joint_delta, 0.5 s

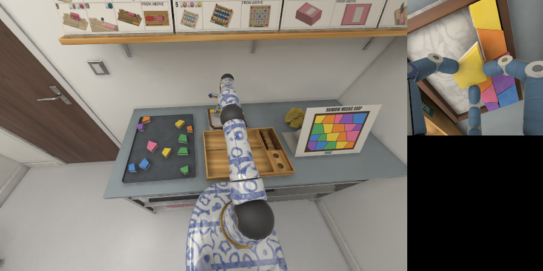R joints -4 71 -26 34 26 71 40, 742 -29 79, 12 0 -99, 64 -77 8, 36, tips 0 -32 134, 20 8 132, -22 11 133. Torso joints 587. Base. Camera 15 146 744, 61 -4 -79, -6 -100 0

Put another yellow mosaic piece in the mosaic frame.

R498492511540509460481485t500510494i496496497m506491495 B500500500
